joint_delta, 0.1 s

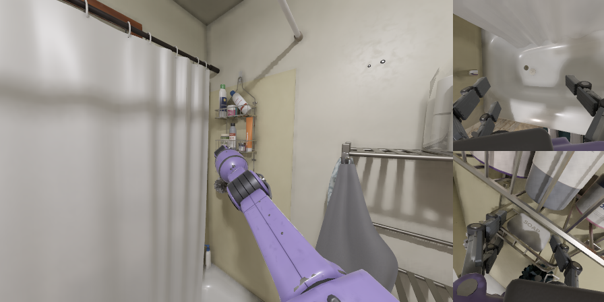R joints 106 67 -18 15 -6 -50 35, 727 -832 1261, 35 -87 -36, -89 -43 16, 90. L joints 48 0 -22 88 -26 -96 35, 602 41 739, 43 35 -83, 17 -94 -31, 128. Torso joints 434. Head -50 5. Camera 159 -70 1427, 64 -76 -9, -77 -64 0

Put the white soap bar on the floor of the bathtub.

R464508513562515462500490
